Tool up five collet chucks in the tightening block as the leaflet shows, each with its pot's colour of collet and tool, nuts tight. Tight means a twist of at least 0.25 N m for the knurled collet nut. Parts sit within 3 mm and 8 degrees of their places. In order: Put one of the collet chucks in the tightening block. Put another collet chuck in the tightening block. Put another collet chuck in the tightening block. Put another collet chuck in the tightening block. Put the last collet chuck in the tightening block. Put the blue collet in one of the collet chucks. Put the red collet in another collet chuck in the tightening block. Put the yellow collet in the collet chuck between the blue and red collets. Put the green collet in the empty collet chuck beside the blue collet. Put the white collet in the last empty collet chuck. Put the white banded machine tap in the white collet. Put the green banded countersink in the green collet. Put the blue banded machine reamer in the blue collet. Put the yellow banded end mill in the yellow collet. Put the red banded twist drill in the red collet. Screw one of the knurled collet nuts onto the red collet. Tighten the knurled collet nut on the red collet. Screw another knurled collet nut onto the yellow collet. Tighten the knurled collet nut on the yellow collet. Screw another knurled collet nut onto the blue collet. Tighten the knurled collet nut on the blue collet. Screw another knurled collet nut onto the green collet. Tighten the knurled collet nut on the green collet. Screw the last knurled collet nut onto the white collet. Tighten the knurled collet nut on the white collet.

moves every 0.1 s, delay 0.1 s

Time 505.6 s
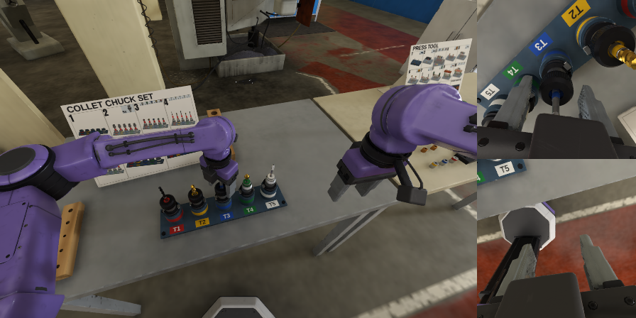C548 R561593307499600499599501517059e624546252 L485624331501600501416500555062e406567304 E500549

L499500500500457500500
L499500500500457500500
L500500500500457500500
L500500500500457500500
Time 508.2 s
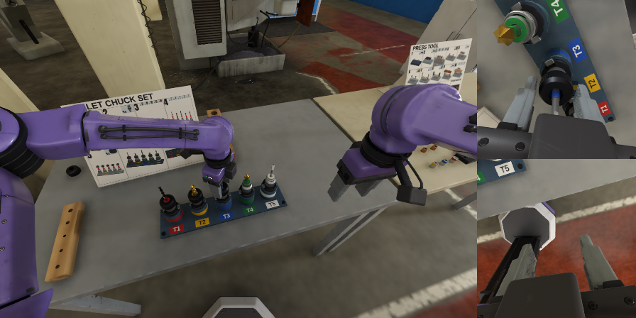C548 R561592307499600499599501517059e624546252 L486624331499600501460501408049e411546300 E500549

hold
L500499500500500500496
hold
L500499500500500500496
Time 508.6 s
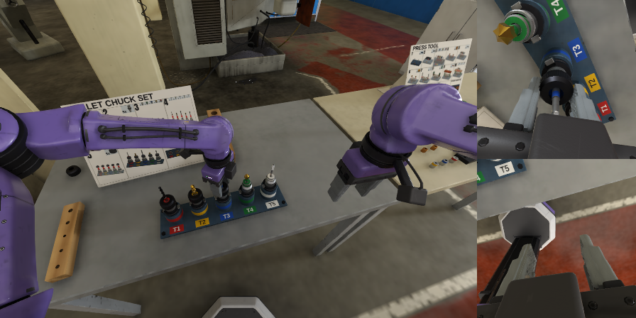C548 R561593307499600499599501517059e624546252 L486624331499600501460501408041e411546300 E500549

hold
L500500500500500500496
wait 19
L500500500500507500500
L500500500500523500500
L500500500500539500500
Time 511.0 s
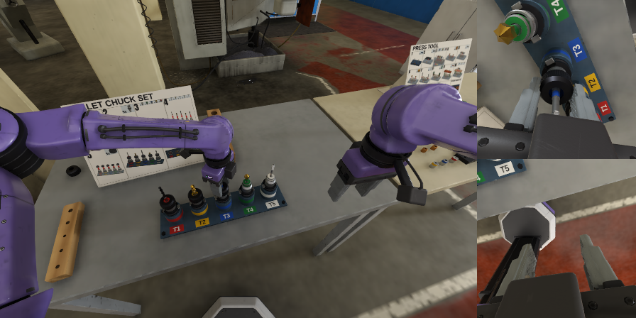C548 R561592307499600499599501517059e624546252 L486624331499600501459500409041e411546300 E500549

L500500500500550500500
L500500500500554500500
L500500500500555500500
L500500500500555500500
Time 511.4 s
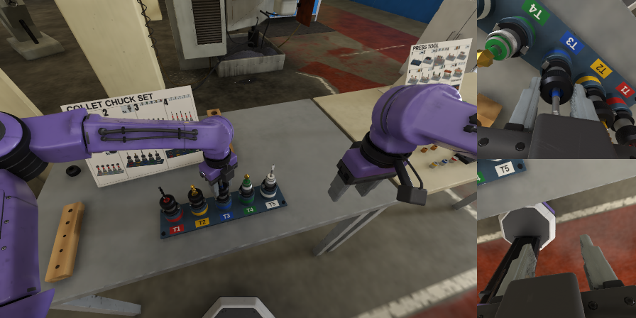C548 R561593307499600499599501517059e624546252 L486624331499600502423500436041e410549301 E500549

L500500500500556500500
L500500499500556500500
L500500499500556500500
L500500499500556500500
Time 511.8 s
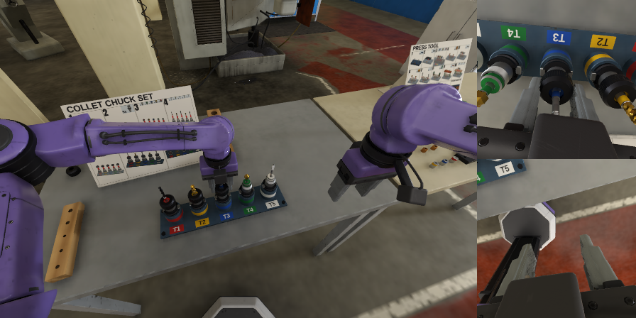C548 R561592307499600499599501517059e624546252 L486624331500600502401500483041e408554302 E500549

L500500499500556500500
L500500499500556500500
L500500499500556500500
L500500499500556500500
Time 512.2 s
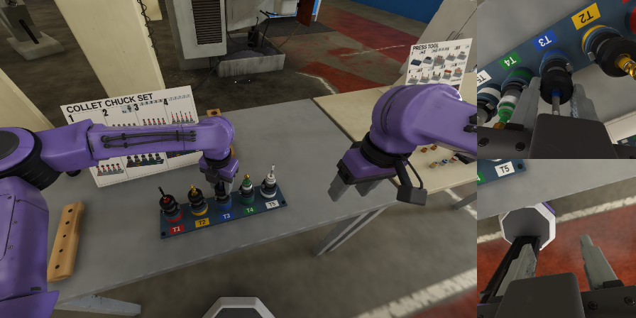C548 R561593307499600499599501517059e624546252 L485624331501600501412500548041e407558303 E500549

L500499500500555500500
L500499500500555500500
L500499500500555500500
L500499500500551500500
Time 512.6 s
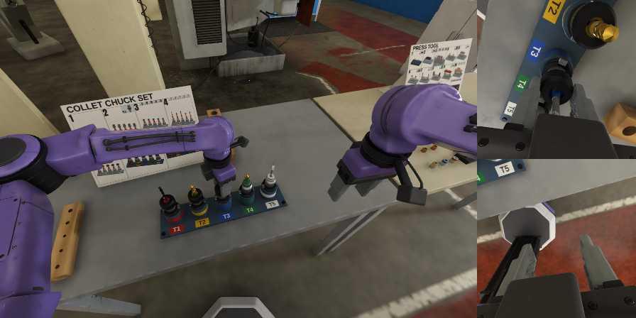C548 R561593307499600499599501517059e624546252 L485624331502600500454500589041e407562303 E500549

L500499500500542500500
L500499500500532500500
L500499499500526500500
L500499499500523500500
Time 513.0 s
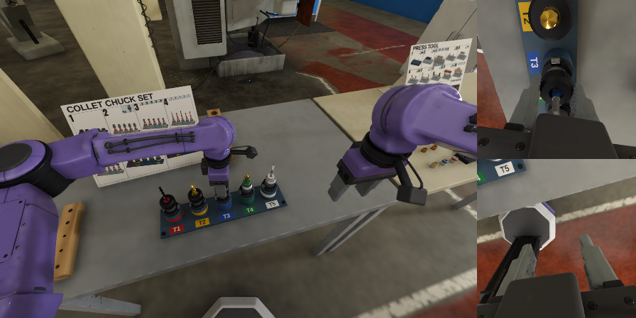C548 R561592307499600499599501517059e624546252 L485624331502600499502501600041e407566304 E500549

L500499499500522500500
L500499499500521500500
L500499500500521500500
L500499500500517500500
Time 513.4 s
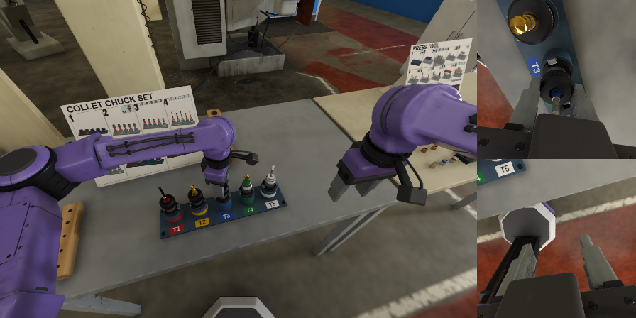C548 R561593307499600499599501517059e624546252 L485624331501600499526500597041e406571304 E500549

hold
hold
hold
hold
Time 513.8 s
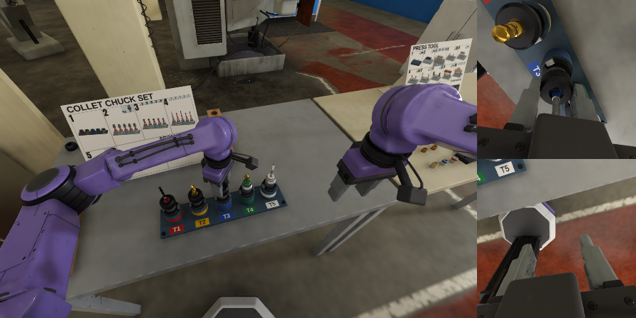C548 R561592307499600499599501517059e624546252 L485624331501600499540501592041e408583304 E500549

hold
L500500500500500500521
hold
hold
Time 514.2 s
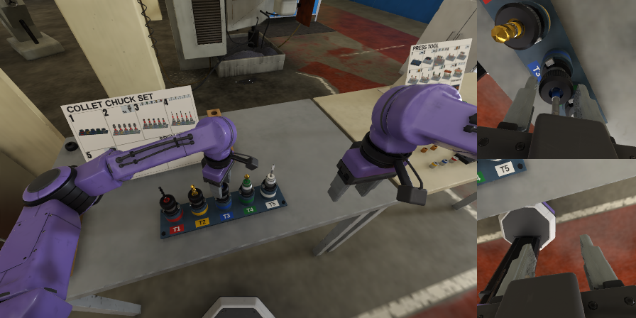C548 R561593307499600499599501517059e624546252 L485624331501600499540501592049e408584304 E500549

hold
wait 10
L500500500500497500500
L500500500500486500500
L499500500500473500500
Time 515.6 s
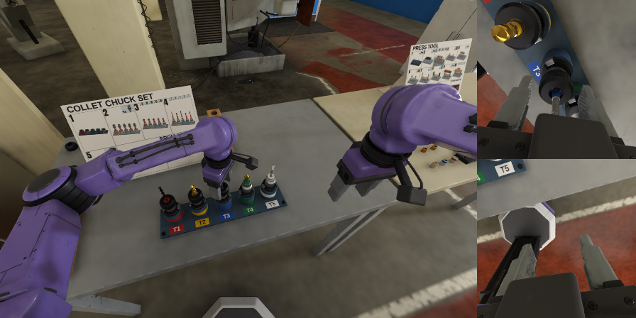C548 R561593307499600499599501517059e624546252 L485624331501600499539501592062e408584304 E500549

L499500500500463500500
L499500500500459500500
L500500500500457500500
L500500500500457500500
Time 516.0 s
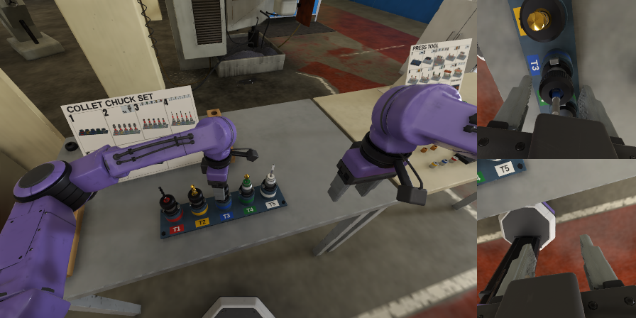C548 R561593307499600499599501517059e624546252 L485624331501600499502501600062e407580304 E500549

L500500500500457500500
L499500500500457500500
L499500500500457500500
L499500500500457500500
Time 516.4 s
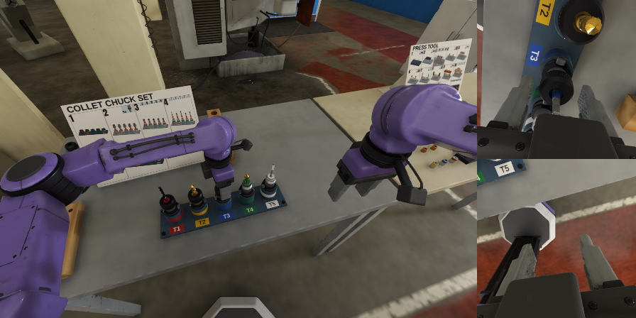C548 R561593307499600499599501517059e624546252 L485624331501600500457501590062e407574304 E500549

L500500499500457500500
L500500500500457500500
L500500500500457500500
L500500500501457500500
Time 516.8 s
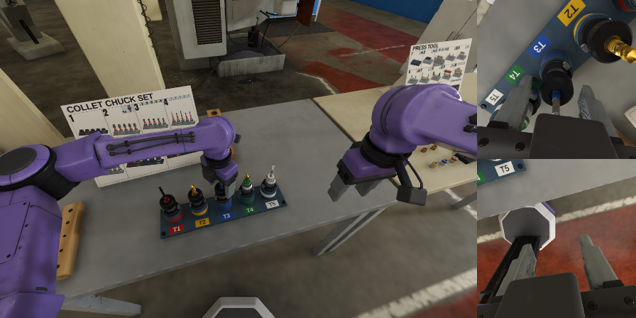C548 R561593307499600499599501517059e624546252 L485624331501600500425501566062e407568304 E500549

L500500500501457500500
L500500500500457500500
L500500501500457499500
L500500501500457499500
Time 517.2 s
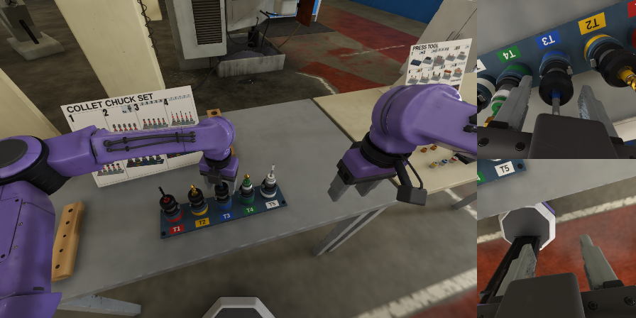C548 R561593307499600499599501517059e624546252 L485624330501600501402500520062e407563304 E500549

L500500500500457500500
L499500500500457500500
L500500500500457500500
L500500500500457500500
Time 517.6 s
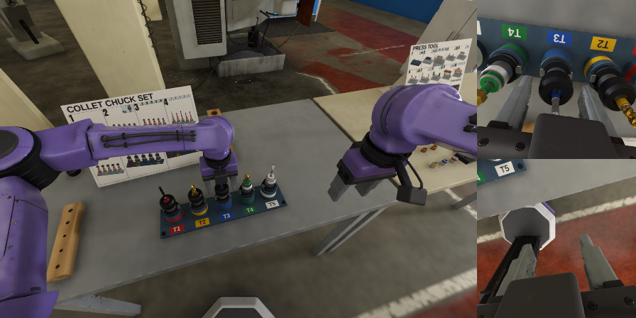C548 R561593307499600499599501517059e624546252 L486624330500600502403501474062e408557303 E500549

L500500500500457500500
L500500500500457500500
L500500500500456500500
L500500500500456500500
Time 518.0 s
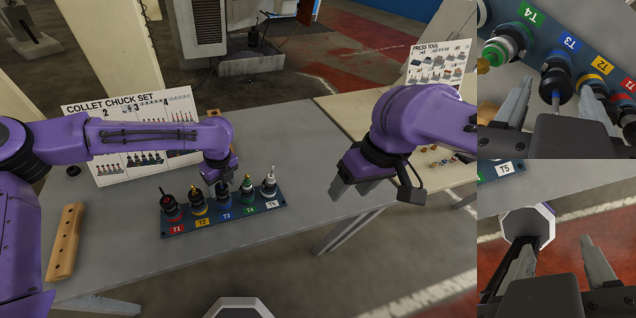C548 R561593307499600499599501517059e624546252 L486624331500600502425501434062e409551302 E500549

L500500500500460500500
L500499500500471500500
hold
hold
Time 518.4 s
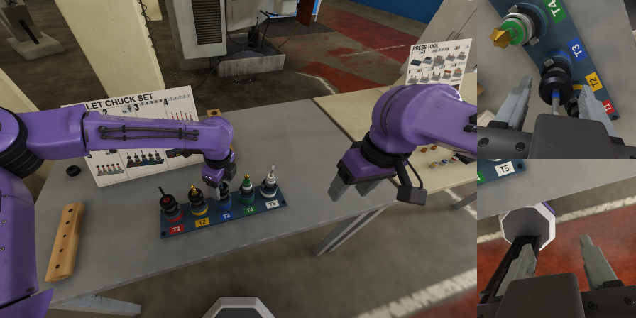C548 R561593307499600499599501517059e624546252 L486624331499600501457501410062e411546300 E500549

L500500500
hold
hold
hold
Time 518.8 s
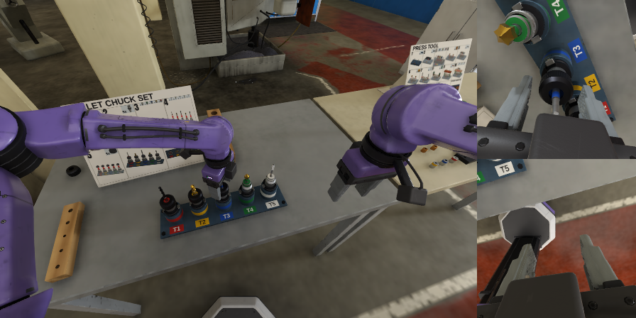C548 R561592307499600499599501517059e624546252 L486624331499600501460501408062e411545300 E500549

L500500500500500500496
L501500499
L500500499500500500496
L500500500
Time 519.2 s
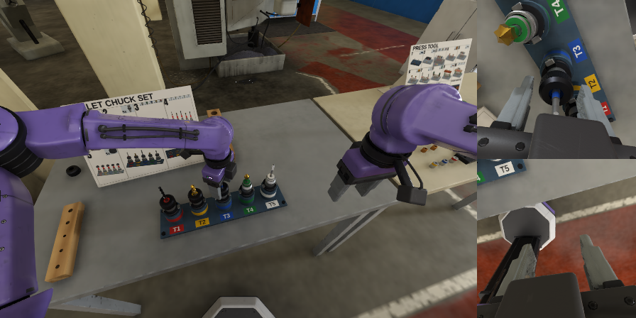C548 R561592307499600499599501517059e624546252 L486624331499600501460501408058e411545300 E500549

L500500501500500500496
hold
L500500500500500500496
hold
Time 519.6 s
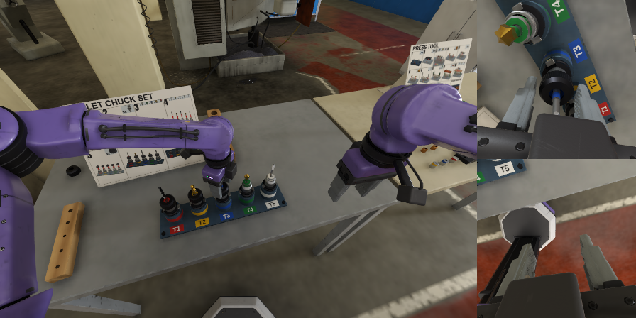C548 R561592307499600499599501517059e624546252 L486624331499600501460501408046e412545300 E500549

L499499500500500500496
hold
L500500500500500500496
L500500500
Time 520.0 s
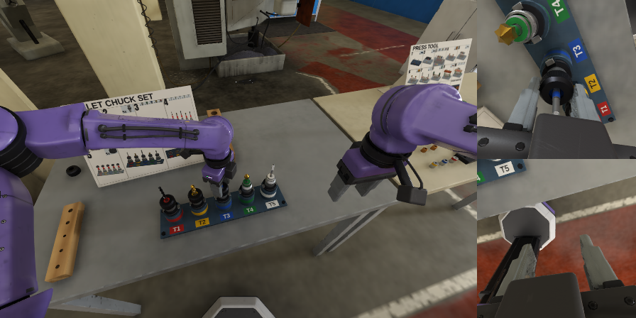C548 R561593307499600499599501517059e624546252 L486624331499600501460501408042e411545300 E500549

L500500500500500500496
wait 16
L500500500500504500500
L500500500500518500500
L500500500500534500500
L500500500500547500500
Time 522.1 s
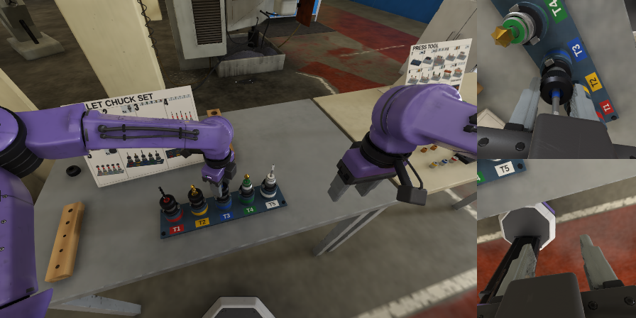C548 R561592307499600499599501517059e624546252 L486624331499600501453501412041e411545300 E500549

L500500500500553500500
L500500500500555500500
L500500500500556500500
L500500500500556500500
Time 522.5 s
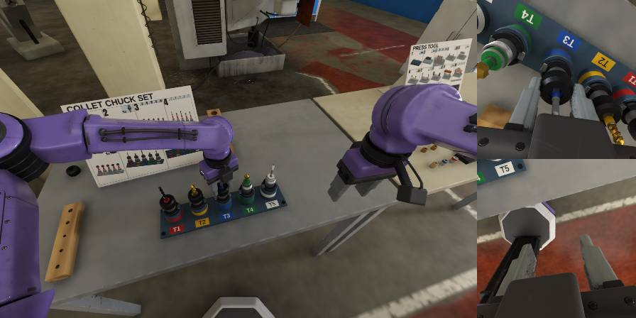C548 R561592307499600499599501517059e624546252 L486624331500600502413501450041e410549301 E500549

L500500500500556500500
L500500500500556500500
L500500500500556500500
L500500500500556500500
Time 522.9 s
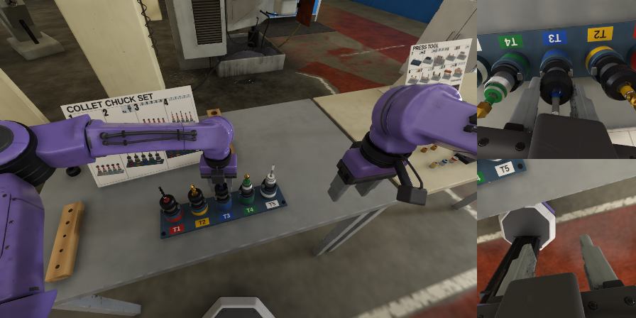C548 R561592307499600499599501517059e624546252 L486624331501600502400501508041e408554302 E500549

L500500500500556500500
L500500500500555500500
L500500500500555500500
L500500500500556500500
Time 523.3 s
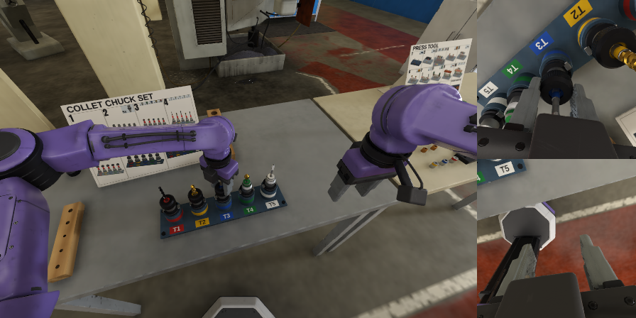C548 R561592307499600499599501517059e624546252 L485624331501600501418501557041e407558303 E500549

L500500500500556500500
L500500500500556500500
L500500500500553500500
L500500500500544500500
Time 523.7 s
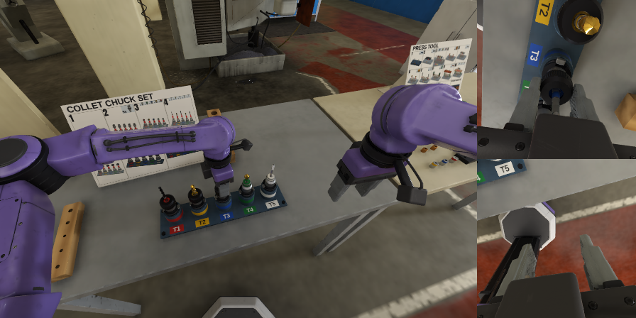C548 R561592307499600499599501517059e624546252 L485624331502600500471501596041e407562304 E500549

L500500500500535500500
L500500499500527500500
L500500499500523500500
L500499499500522500500
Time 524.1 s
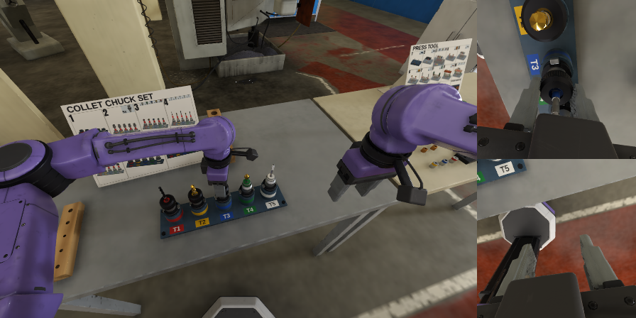C548 R561592307499600499599501517059e624546252 L485624331501600499509501600041e407565304 E500549

L500499499500522500500
L500499499500522500500
L500500500500519500500
hold
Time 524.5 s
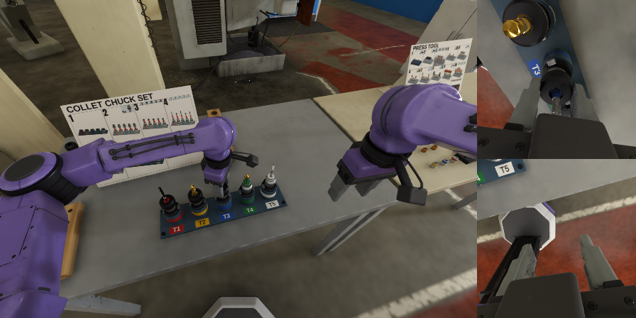C548 R561593307499600499599501517059e624546252 L485624331501600499529501596041e407573304 E500549

L500500500500506500500
hold
hold
hold
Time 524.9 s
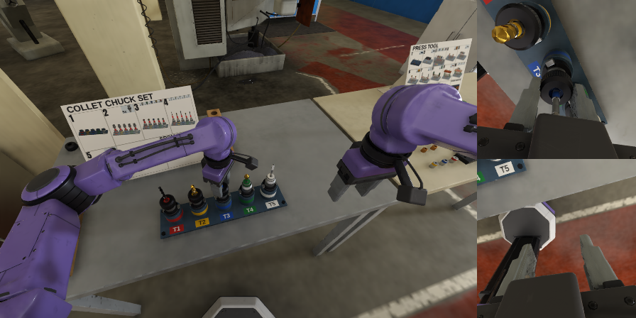C548 R561593307499600499599501517059e624546252 L485624332500600499539501592041e408583304 E500549

L500500500500500500521
hold
hold
hold
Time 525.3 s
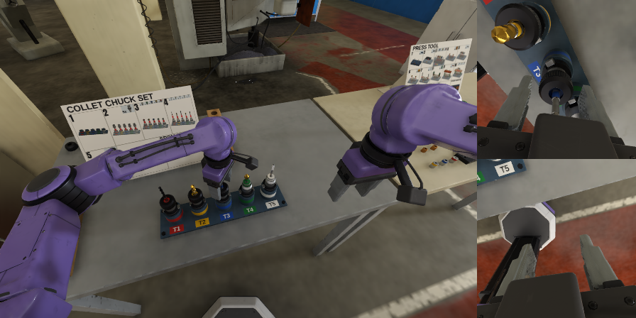C548 R561593307499600499599501517059e624546252 L485624332500600499539501592062e408583304 E500549

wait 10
L500500500500495500500
L500500500500483500500
L500500500500471500500
L499500500500462500500
L499500500500458500500
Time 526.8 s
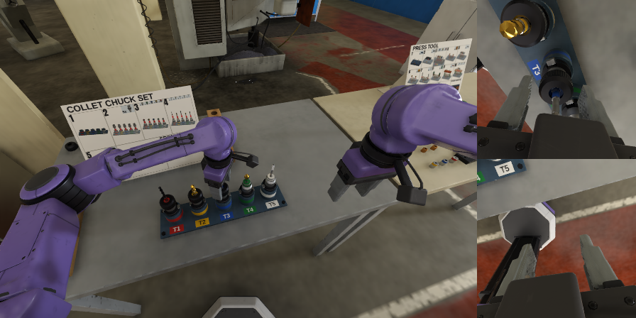C548 R561593307499600499599501517059e624546252 L485624331501600499527501596062e408582304 E500549

L499500500500457500500
L500500500500457500500
L500500500500457500500
L500500500500457500500
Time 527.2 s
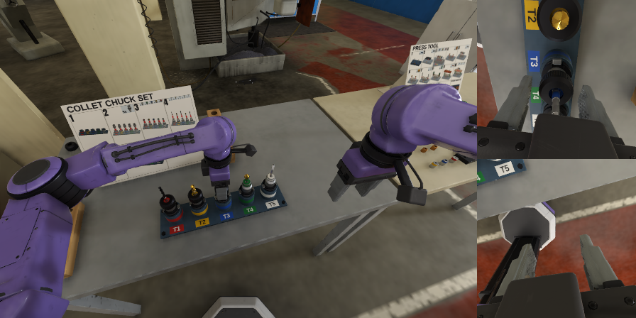C548 R561593307499600499599501517059e624546252 L485624331501600499488501599062e407576304 E500549

L500500500500457500500
L500500500500457500500
L500500500500457500500
L500500500500457500500
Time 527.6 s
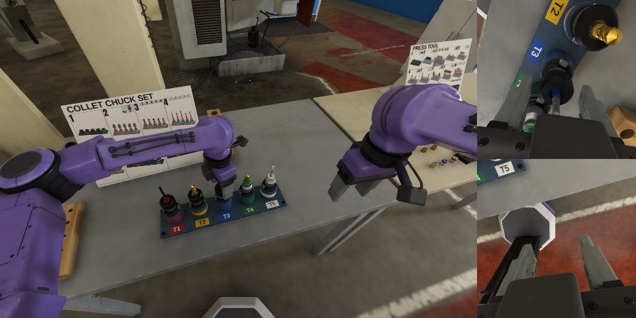C548 R561593307499600499599501517059e624546252 L485624331501600500445501583062e407570304 E500549

L500500500500457500500
L500500500501457500500
L499500500501457500500
L499500500500457500500
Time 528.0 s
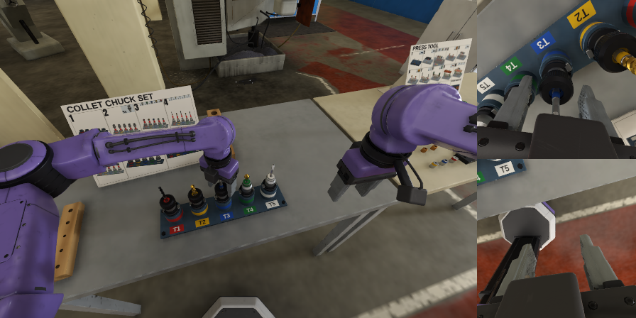C548 R561593307499600499599501517059e624546252 L485624331501600500411501545062e407565304 E500549

L500500500500457499500
L500500500500457499500
L500500500500457500500
L500500500500457500500
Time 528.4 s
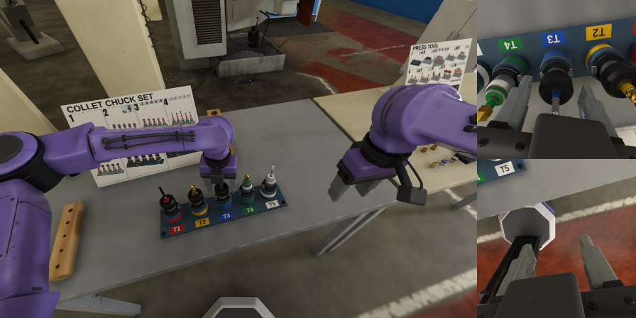C548 R561593307499600499599501517059e624546252 L486624330501600501400501500062e407559303 E500549

L500500500500457500500
L500500500500457500500
L500500500500457500500
L500500500500457500500
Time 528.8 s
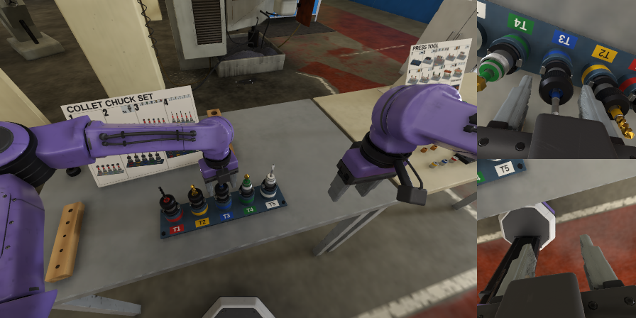C548 R561593307499600499599501517059e624546252 L486624330500600502411501455062e408554302 E500549

L500500501500457500500
L500500500500457500500
L500500500500461500500
L499500500500473500500
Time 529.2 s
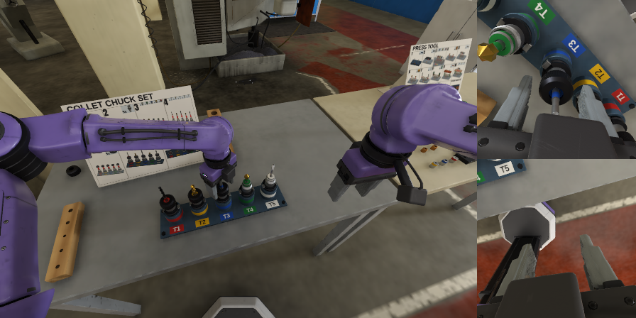C548 R561592307499600499599501517059e624546252 L486624331500600502440501420062e410548301 E500549

hold
hold
L500500501
hold
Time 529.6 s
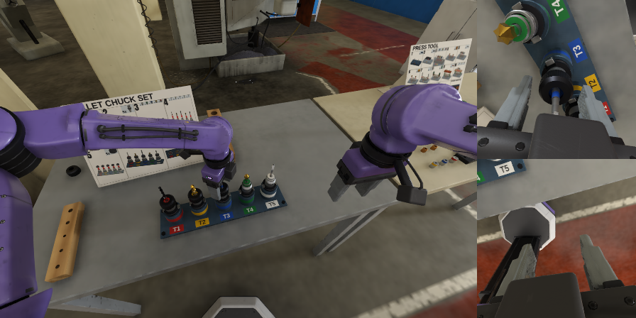C548 R561593307499600499599501517059e624546252 L486624331499600502460501408062e411545300 E500549

hold
hold
L501500500500500500496
L501500499
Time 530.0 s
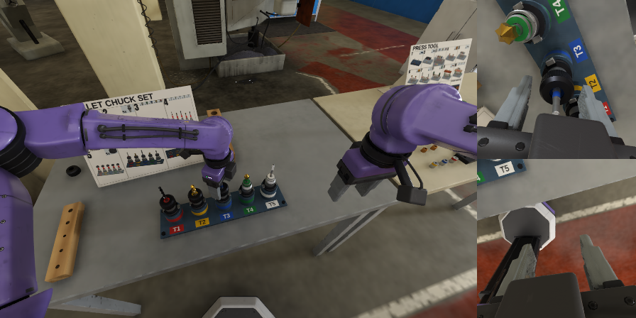C548 R561592307499600499599501517059e624546252 L486624331499600502461501408062e411545300 E500549

L501500499500500500496
L500500499
L500500500500500500496
hold
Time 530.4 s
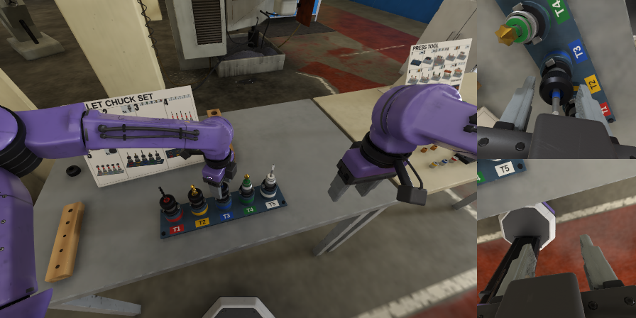C548 R561593307499600499599501517059e624546252 L486624331499600502461501408050e411545300 E500549

L499500501500500500496
hold
L499500500500500500496
hold
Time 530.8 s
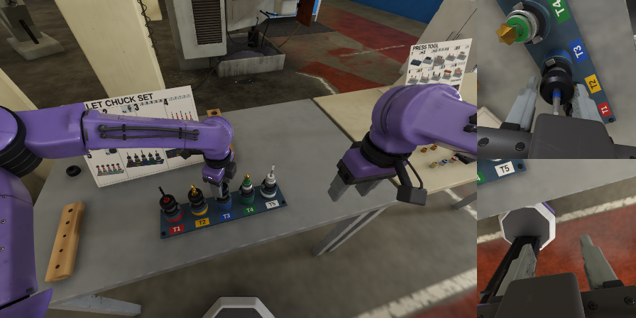C548 R561592307499600499599501517059e624546252 L486624331499600501461501408042e411545300 E500549

L500500500500500500496
hold
hold
hold
L500500500500500500496
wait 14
L500500500500505500500
L500500500500517500500
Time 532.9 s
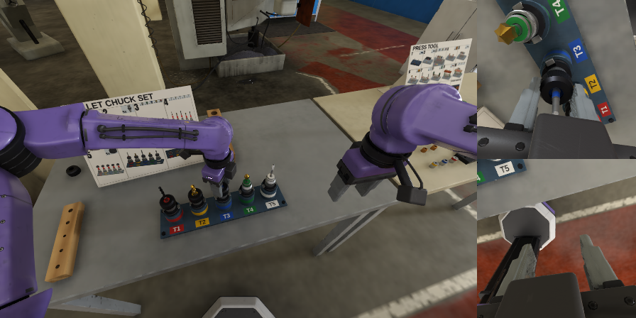C548 R561592307499600499599501517059e624546252 L486624331499600502461501408041e411545300 E500549

L500500500500529500500
L500500500500538500500
L500500500500542500500
L500500500500544500500
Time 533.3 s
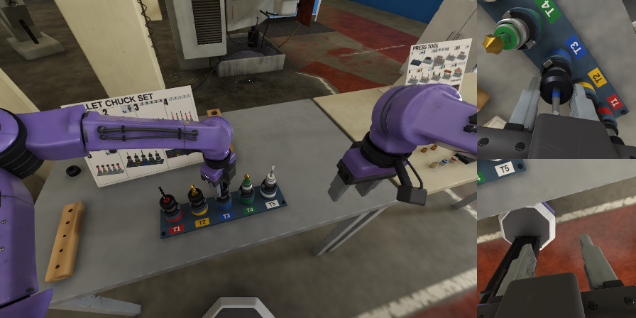C548 R561593307499600499599501517059e624546252 L486624331500600502440501420041e411546300 E500549

L500500500500544500500
L500500500500544500500
L500500500500543500500
L500500500500539500500
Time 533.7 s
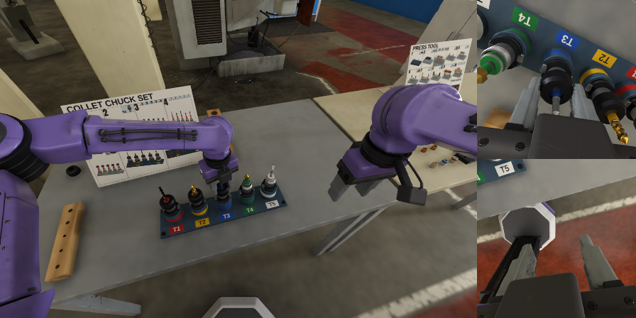C548 R561592307499600499599501517059e624546252 L486624331500600502410501456041e409550301 E500549

L500500500500527500500
hold
hold
hold
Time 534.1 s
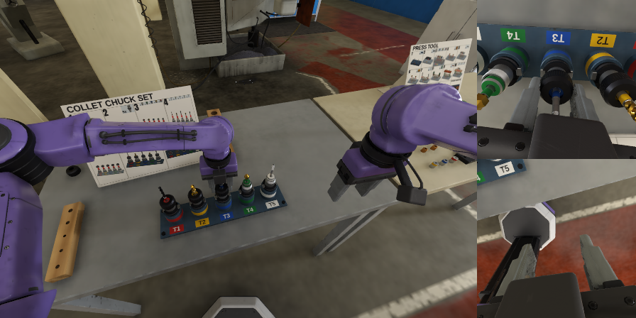C548 R561592307499600499599501517059e624546252 L486624331501600502401501487041e409553302 E500549

hold
L500500500500500500521e506482496
Le509475494
hold
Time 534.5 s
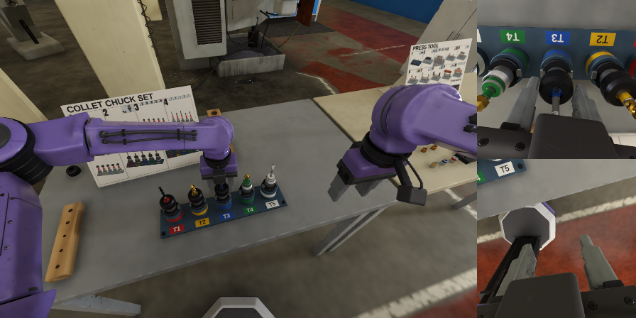C548 R561592307499600499599501517059e624546252 L486624331501600502401501489060e409552302 E500549

hold
hold
hold
hold
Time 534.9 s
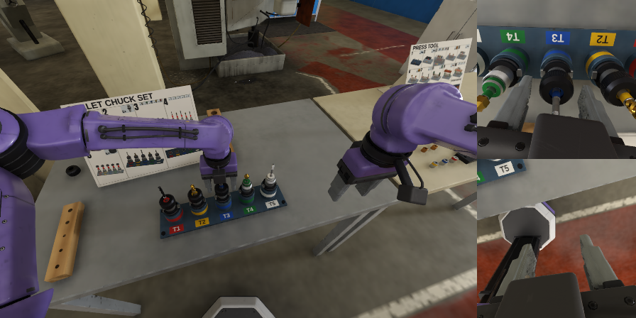C548 R561592307499600499599501517059e624546252 L486624331501600502401501489062e411546300 E500549

hold
hold
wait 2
L500500500500500500496
hold
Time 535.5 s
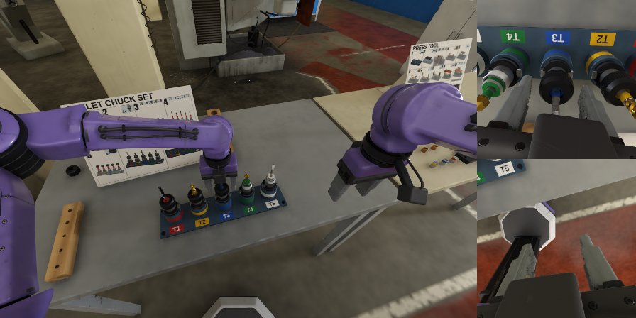C548 R561592307499600499599501517059e624546252 L486624331501600502401501489062e411546300 E500549

L500500500500500500496
hold
L500500500500500500496
hold
